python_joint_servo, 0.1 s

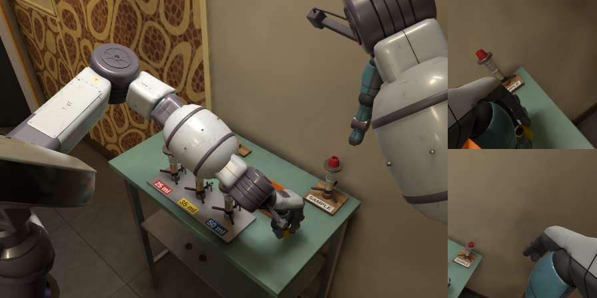R joints 114 36 -47 107 67 -116 54, 679 -143 544, 0 0 -100, 100 0 0, 119, tips 21 -13 152, 30 130 154, 6 130 155. L joints 121 34 -119 114 44 -64 98, 697 44 61, 0 0 -100, -100 -1 0, 19, tips 21 -39 153, 34 -77 155, 9 -80 155. Torso joints 479. Base. Camera 120 -386 934, 50 59 -63, 75 -66 -2
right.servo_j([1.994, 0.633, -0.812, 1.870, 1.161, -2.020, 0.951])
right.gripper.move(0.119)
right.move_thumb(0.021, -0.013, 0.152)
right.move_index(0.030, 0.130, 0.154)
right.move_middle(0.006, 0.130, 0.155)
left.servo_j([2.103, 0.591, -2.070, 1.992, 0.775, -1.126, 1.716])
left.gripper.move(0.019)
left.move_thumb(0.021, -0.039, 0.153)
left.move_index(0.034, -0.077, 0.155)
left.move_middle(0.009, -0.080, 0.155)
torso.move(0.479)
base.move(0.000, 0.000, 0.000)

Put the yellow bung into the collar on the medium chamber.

right.servo_j([1.989, 0.635, -0.815, 1.871, 1.161, -2.015, 0.952])
left.servo_j([2.178, 0.641, -2.048, 2.040, 0.861, -1.142, 1.658])
left.gripper.move(0.004)
left.move_thumb(0.022, -0.046, 0.152)
left.move_index(0.033, -0.073, 0.154)
left.move_middle(0.009, -0.077, 0.154)
torso.move(0.481)
